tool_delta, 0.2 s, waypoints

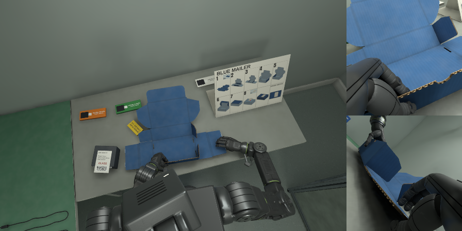R 221 1121 303, -63 74 23, -72 -67 18, 24, tips 12 21 105, 17 58 105, 3 58 105, -10 58 102, -23 60 92. L -68 1082 213, 48 88 -3, 15 -12 -98, 0, tips 12 -24 104, 17 -34 102, 4 -35 102, -10 -39 102, -23 -40 91. Base. Camera 1947, -3 92 40, 100 3 0

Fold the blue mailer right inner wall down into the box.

R474524502500500500502t500498500i500499500m500500500r500499500l500500500 L496502509507501503500t503471488i498514491m501509494r500499500l500499501 B500500500
